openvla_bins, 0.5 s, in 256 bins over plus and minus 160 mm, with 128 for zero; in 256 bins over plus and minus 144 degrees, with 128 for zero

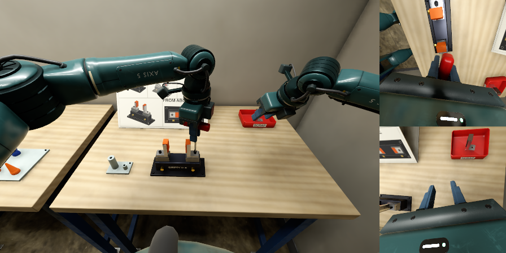R 241 -35 519, -13 33 93, 97 -13 18, 38. L 16 25 462, 0 78 62, 37 -58 73, 17. Base. Head -8 39. Camera 469, 0 -78 -63

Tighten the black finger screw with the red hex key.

128 128 128 128 128 128 88 129 129 130 128 165 158 0 128 128 128 128 128
